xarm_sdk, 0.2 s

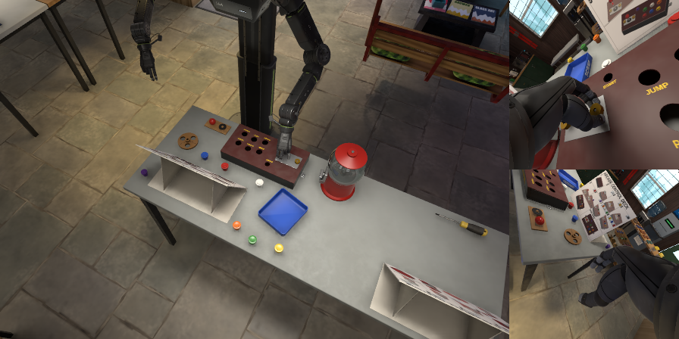R 395 -298 1013, 0 0 -100, 76 65 0, 50, tips 13 8 104, 20 71 106, 5 71 105, -8 34 56, -18 33 50. L 439 417 875, 1 1 -100, -95 -30 -2, 18, tips 13 -25 104, 19 -55 104, 5 -55 104, -8 -34 48, -18 -34 44. Base. Camera 1253 720 2090, -47 -25 -84, -47 88 0
right.set_servo_cartesian([395.1, -297.9, 1013.2, 180.0, -0.1, 130.3])
right.set_gripper_position(523)
right.move_thumb(12.6, 8.3, 104.1)
right.move_index(19.9, 70.5, 105.6)
right.move_middle(5.2, 70.5, 105.1)
right.move_ring(-8.0, 34.0, 55.6)
right.move_little(-18.0, 32.9, 50.0)
left.set_servo_cartesian([438.6, 416.8, 875.3, -179.0, 0.4, -72.7])
left.set_gripper_position(189)
left.move_thumb(13.0, -24.7, 103.8)
left.move_index(19.0, -55.0, 104.4)
left.move_middle(5.0, -55.4, 103.7)
left.move_ring(-8.1, -34.3, 48.2)
left.move_little(-18.1, -34.4, 43.8)
base.move(0.0, 0.0, 0.0)

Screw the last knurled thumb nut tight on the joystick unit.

right.set_servo_cartesian([395.8, -297.6, 1013.0, 180.1, -0.2, 130.3])
right.set_gripper_position(531)
right.move_thumb(12.6, 7.4, 104.9)
right.move_index(19.8, 70.7, 105.6)
right.move_middle(5.2, 70.3, 104.9)
right.move_ring(-8.0, 34.0, 55.7)
right.move_little(-17.8, 32.9, 50.1)
left.set_servo_cartesian([439.2, 416.0, 874.9, -179.3, -0.2, -98.2])
left.set_gripper_position(22)
left.move_thumb(14.3, -40.6, 98.5)
left.move_index(18.5, -50.5, 103.3)
left.move_middle(5.2, -51.4, 102.4)
left.move_ring(-8.1, -34.6, 47.9)
left.move_little(-17.8, -34.5, 43.7)
base.move(0.0, -0.1, 0.0)
